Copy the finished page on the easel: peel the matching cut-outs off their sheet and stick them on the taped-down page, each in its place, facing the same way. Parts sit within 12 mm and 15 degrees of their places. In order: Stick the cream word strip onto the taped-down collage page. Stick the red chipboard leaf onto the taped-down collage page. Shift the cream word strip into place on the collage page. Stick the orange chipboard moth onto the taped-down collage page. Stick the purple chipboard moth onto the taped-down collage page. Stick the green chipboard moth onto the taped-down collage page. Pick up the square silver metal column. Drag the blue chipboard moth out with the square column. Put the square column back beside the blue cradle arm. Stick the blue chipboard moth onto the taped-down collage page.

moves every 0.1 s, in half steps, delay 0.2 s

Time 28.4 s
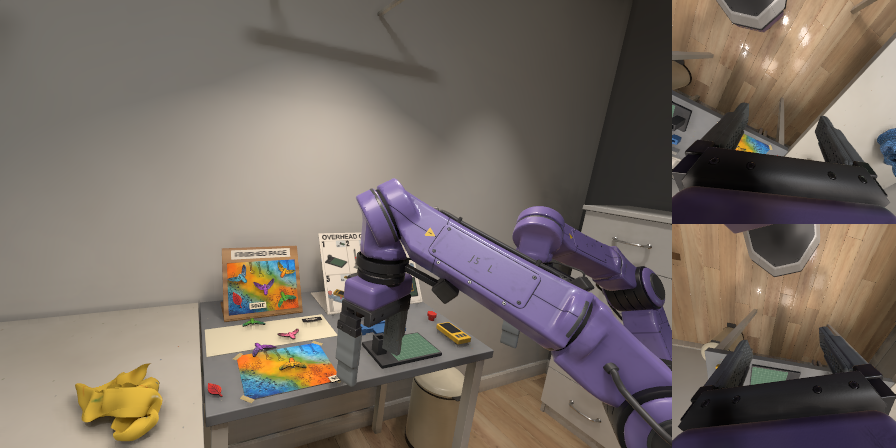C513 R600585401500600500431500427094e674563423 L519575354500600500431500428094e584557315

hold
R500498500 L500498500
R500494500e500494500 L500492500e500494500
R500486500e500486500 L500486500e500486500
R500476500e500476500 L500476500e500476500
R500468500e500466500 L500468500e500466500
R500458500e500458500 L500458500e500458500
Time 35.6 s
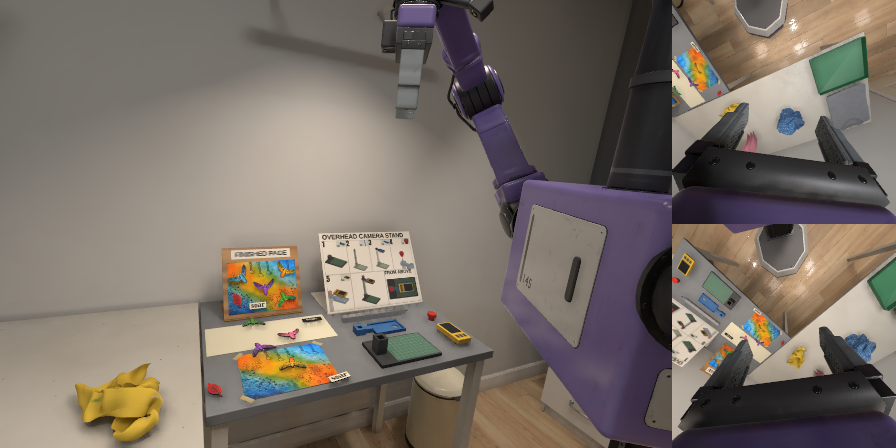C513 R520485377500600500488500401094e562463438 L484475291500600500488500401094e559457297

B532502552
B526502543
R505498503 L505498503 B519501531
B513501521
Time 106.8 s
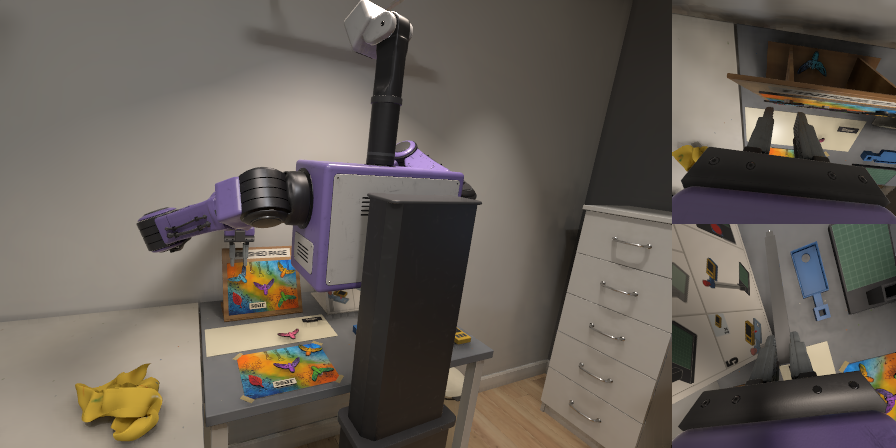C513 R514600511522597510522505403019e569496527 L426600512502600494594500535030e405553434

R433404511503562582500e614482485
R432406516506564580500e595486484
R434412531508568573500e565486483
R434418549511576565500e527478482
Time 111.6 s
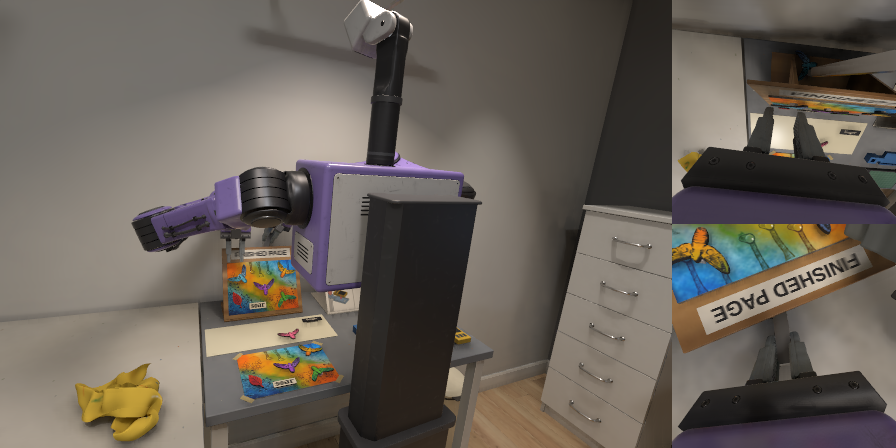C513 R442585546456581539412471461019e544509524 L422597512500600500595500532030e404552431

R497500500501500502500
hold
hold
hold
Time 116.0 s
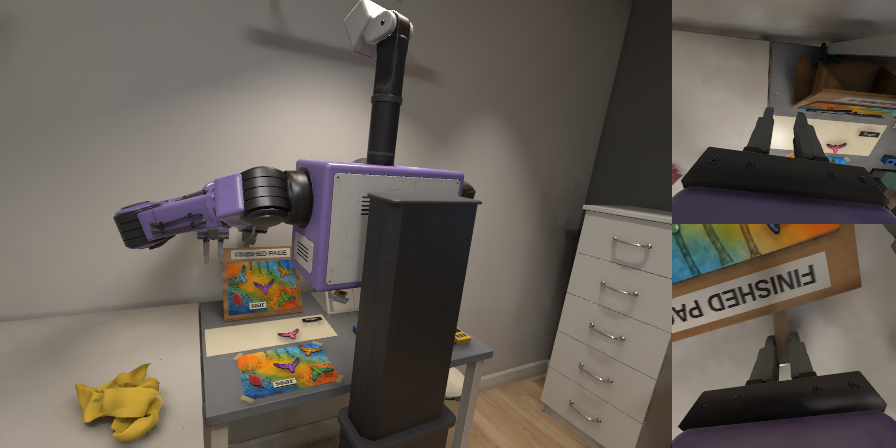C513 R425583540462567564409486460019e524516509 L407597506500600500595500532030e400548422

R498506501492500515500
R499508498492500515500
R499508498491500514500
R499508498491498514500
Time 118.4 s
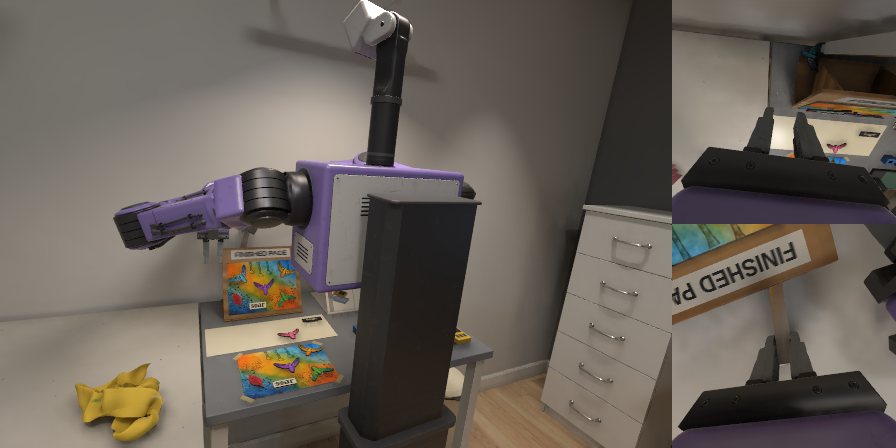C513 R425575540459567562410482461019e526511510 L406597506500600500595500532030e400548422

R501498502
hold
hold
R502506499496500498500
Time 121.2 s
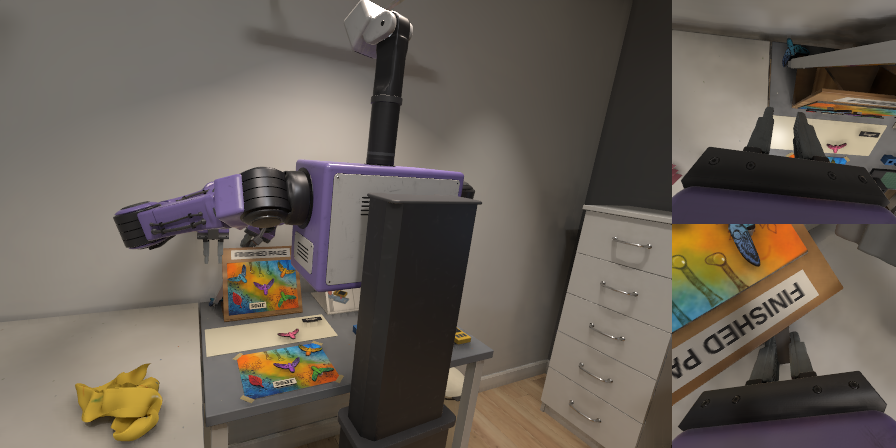C513 R424591538441571539419452465019e534519519 L407597506500600500595500532030e400548422

hold
hold
hold
R502458499502502499500
R502424499505502496500e504460499
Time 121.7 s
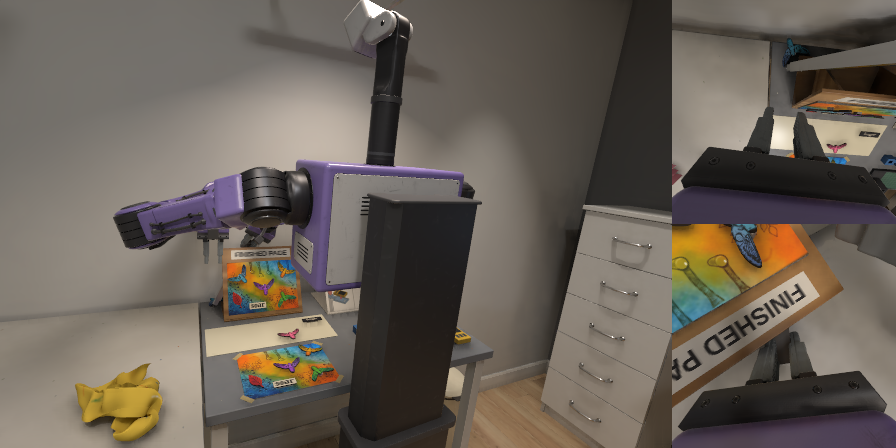C513 R424591538440571538420452464019e534520519 L407597506500600500595500532030e400548422

R503416500512504492500
R503438500518506490500
R503458503529510488500
R500468506538512486500
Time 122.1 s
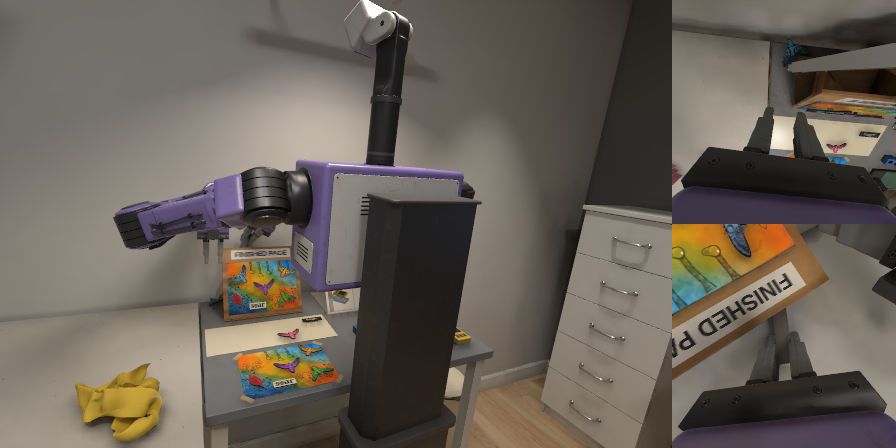C513 R424582539443571540418455464019e534514518 L407597506500600500595500532030e400548422

R500480506536512487500
R501496504529510488500
R501524502
R503550500507502499500e483530493
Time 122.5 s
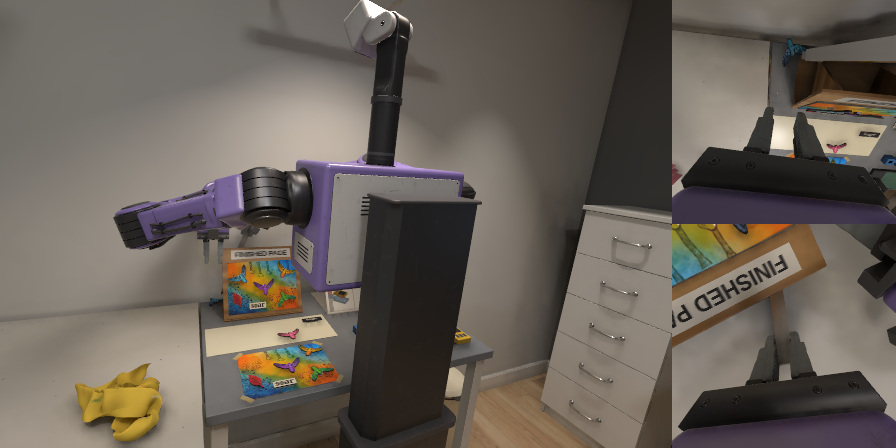C513 R424577539451567556413468462019e529510513 L407597506500600500595500532030e400548422

R501554502500500506500
R500546500496500511500
R499528498493500514500
R499518496493500514500
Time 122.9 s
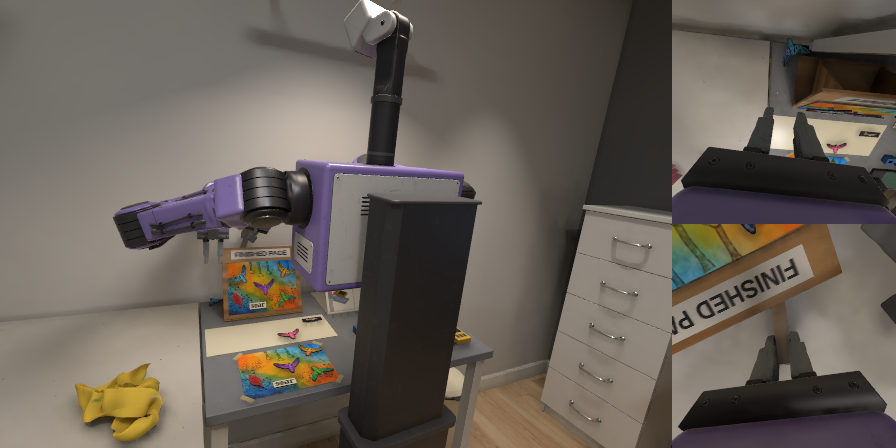C513 R424584540452564560412470462019e527514512 L407597506500600500595500532030e400548422

R499512496493498514500
R499512498495498515500
R500512500493500517500
R499514498493500517500
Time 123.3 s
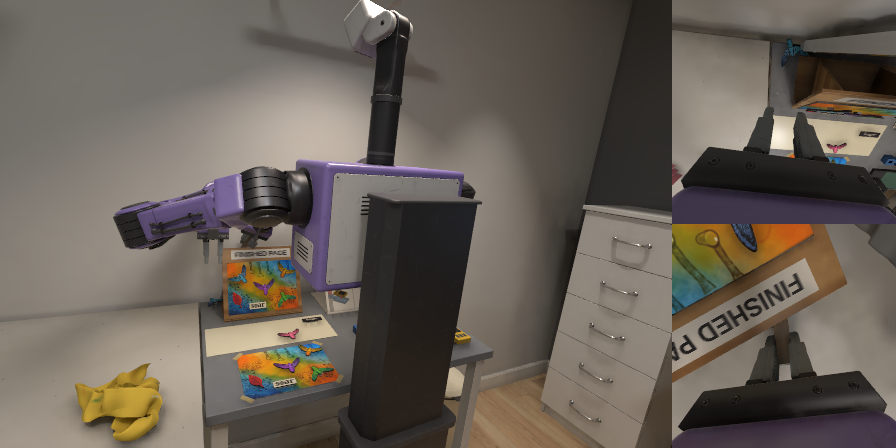C513 R424587539447563557415462463019e528516514 L407597506500600500595500532030e400548422

hold
hold
hold
hold
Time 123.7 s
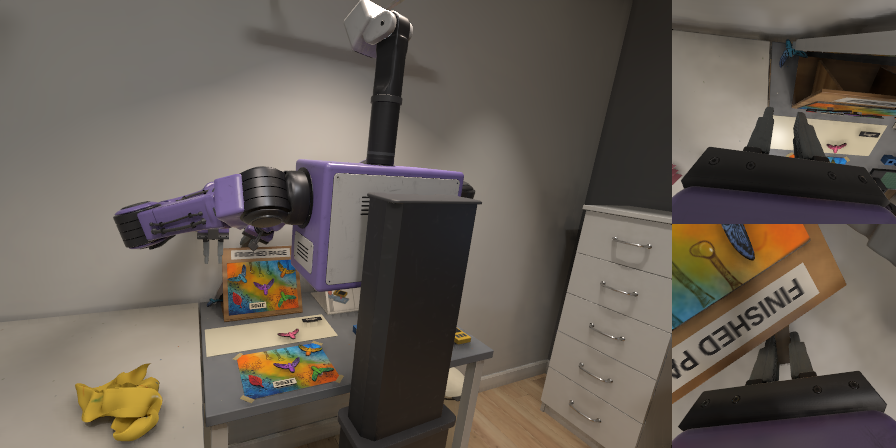C513 R423589539443560555418455464019e529517515 L407597506500600500595500532030e400548422

hold
R501500502496498501500 L503508492496498498500
R502498499492496499500 L507518483489494496500
R502500499489494499500 L507526481485492495500
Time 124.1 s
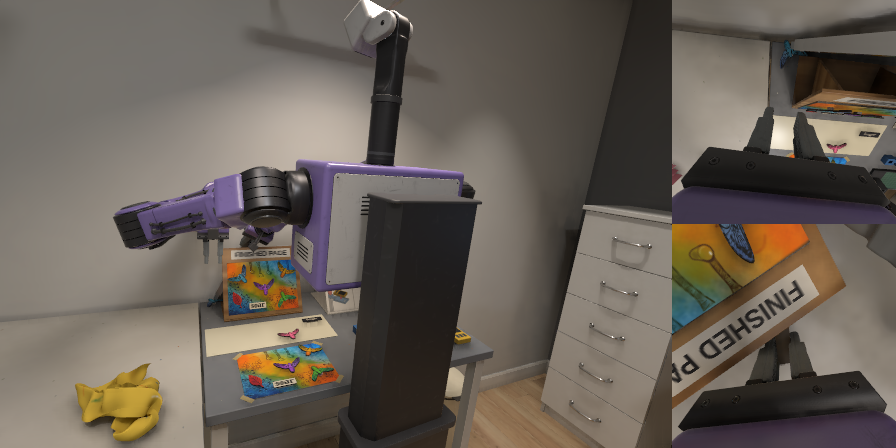C513 R423589539442560555418454464019e530517515 L407597506500600500595500532030e400548422

R502500499487494498500 L507528483483492493500
R502502499487494498500 L505522490488494495500
R502502499487494498500 L503512495492496497500
R502504499486492496500
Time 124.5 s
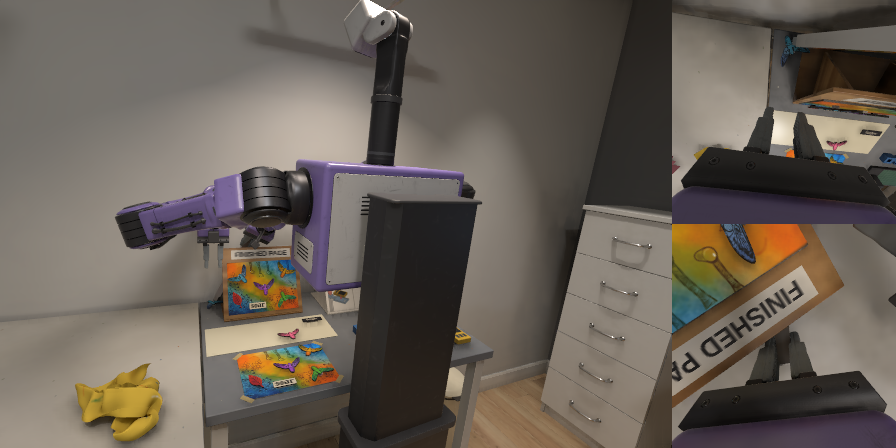C513 R424589539441564549419453465019e531517516 L408601503503600492593500536030e400548424

R503504497486492496500
R503504497487492498500
R500504497487492498500
L500500500
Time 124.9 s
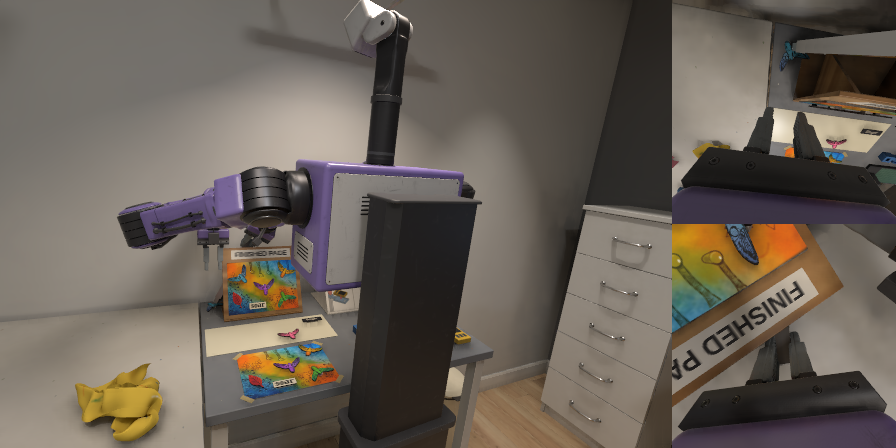C513 R424590539441569542419452465019e532516517 L408602503504599490593500537030e400548424

hold
hold
R502498499498500501500
hold
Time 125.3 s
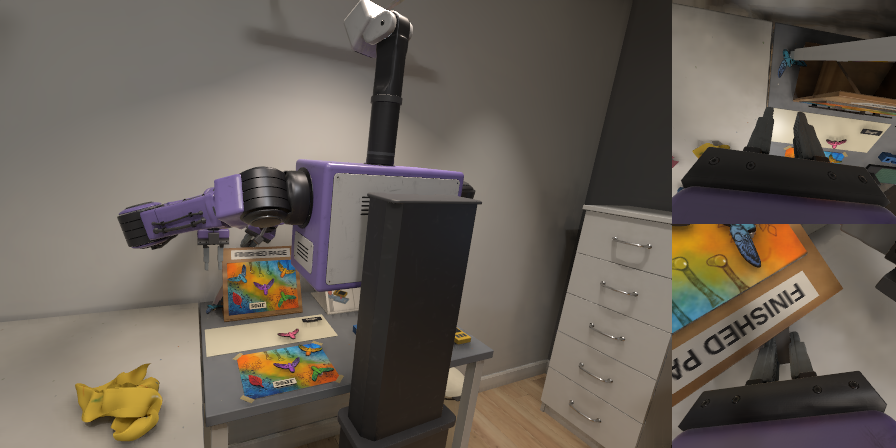C513 R424591538441571538420452465019e533517518 L408602503504599490593500537030e400548424

hold
hold
hold
L502500499
hold
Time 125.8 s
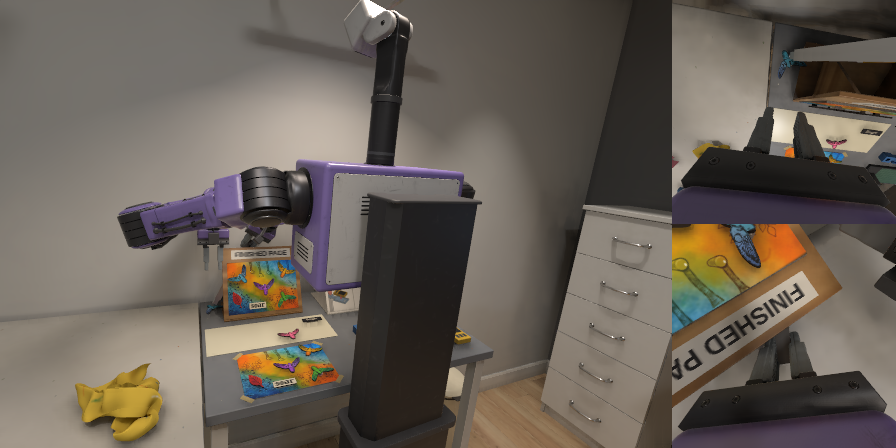C513 R424590538440571538420451465019e533517518 L408602503504599490593500537030e400548424

R500500500
L502498499
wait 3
R500494500503502500500
R500484500506504500500
R500454500509504498500e502476496
R503424500509502495500e502460496
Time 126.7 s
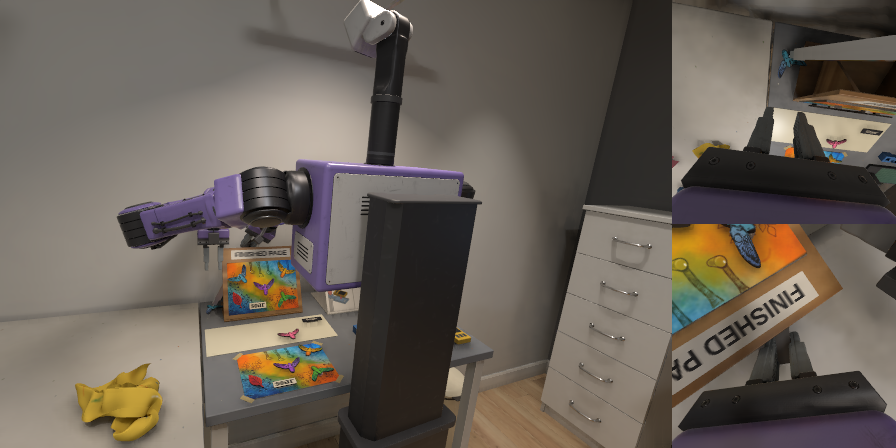C513 R424590538441571538420451465019e533517518 L408602503504599490593500537030e400548424

R503422500512502487500e499454487
R507434505521504479500e485460476
R519446510535506464500e470462462
R538450520546508452500e468460457
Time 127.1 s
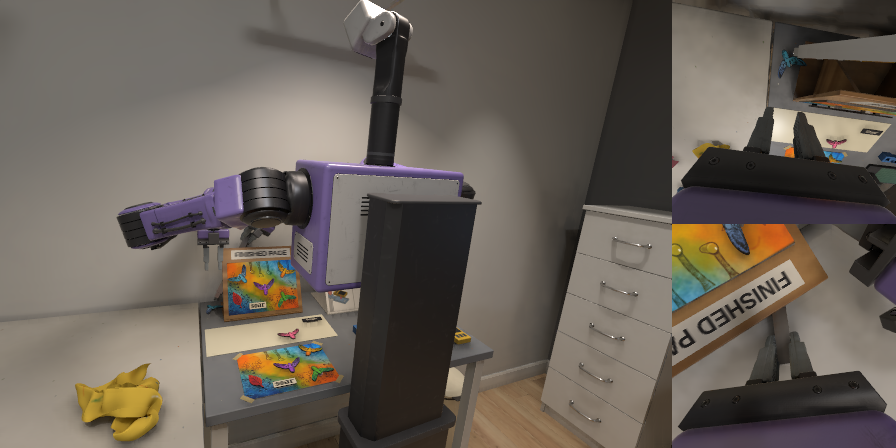C513 R424581539444571543418457464019e533511516 L408602503504599490593500537030e400548424

R580456537545506451500e501446480
R621466554536504459500e542434509
R655476569523502469500e584428536
R672480579514502480500e612428546
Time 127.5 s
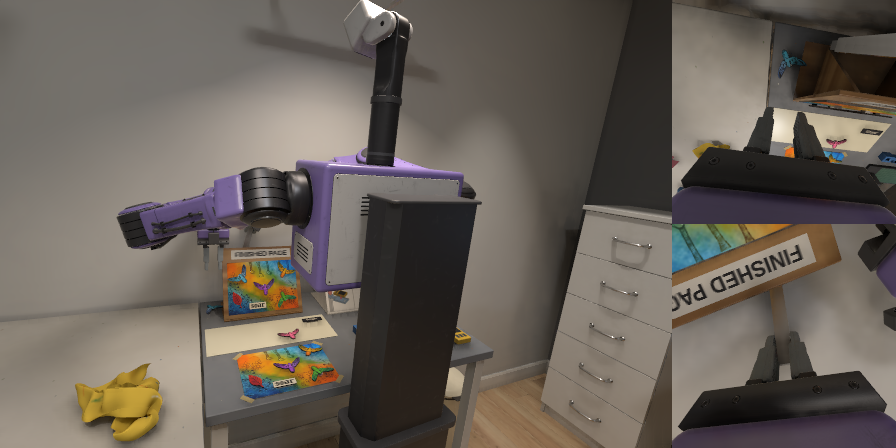C513 R430574542461570560410484460019e531503512 L408602502504599490593500537030e400548424

R677480579508502488500e630436549
R674478569505502493500e640442542
R663478526500498494500e640444530
R648478472495494494500e634444514
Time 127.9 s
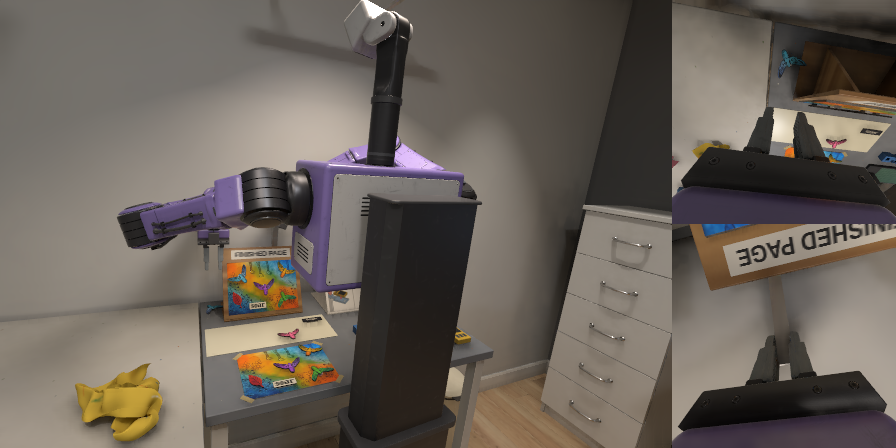C513 R455570553469568566409498459019e549493520 L408602503504599490593500537030e400548424

R625482412489484494500e618446498
R607488370486474491500e607454489
R591502349483454486500e607472492
R580516345480434480500e612494501
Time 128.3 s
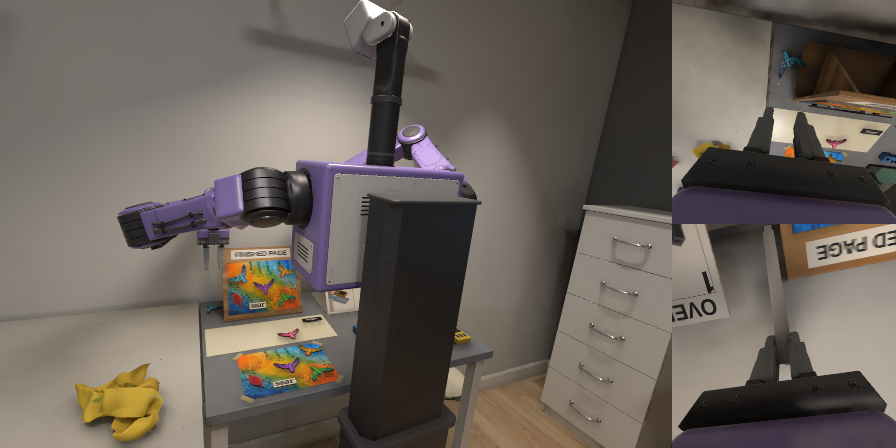C513 R477567550468571563411499455019e568485521 L408602503504599490593500537030e400548424

R571530356479416476500 L500500500
R566540374478406472500
R564552394477406462500e576532511
R564564412478408453500e543532513
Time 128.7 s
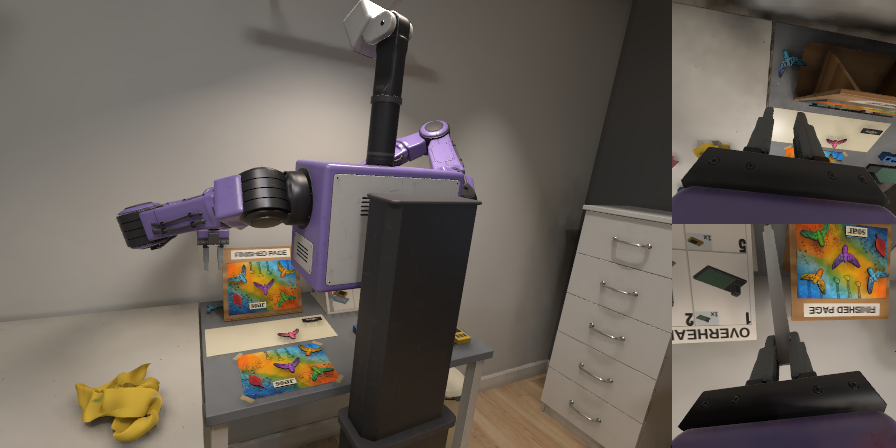C513 R489569527459580544430502429019e585484521 L408602502504599490593500537030e400548424

R563576432482416439500e497528518
R566584451485422431500e458522518
R567590468490428421500e422520520
R570594479492432417500e394522518
